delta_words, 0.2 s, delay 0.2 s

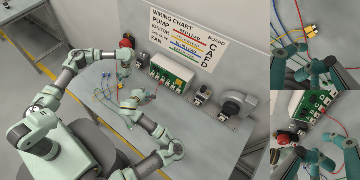R 30 821 503, 35 55 76, -27 83 -49, 35, tips 0 28 102, 21 12 147, -21 12 147. L -112 944 655, -18 98 -11, 84 21 50, 36, tips 0 -29 102, 21 -12 147, -22 -13 146. Base. Camera 1896, -3 85 52, 100 3 0

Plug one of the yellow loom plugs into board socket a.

R right 0 close 1t500500499i500500501m501500500 L left 10 down 57 near 3 ccw 2 tipright 1 close 1t500500500i500500500m500501500 B500500500
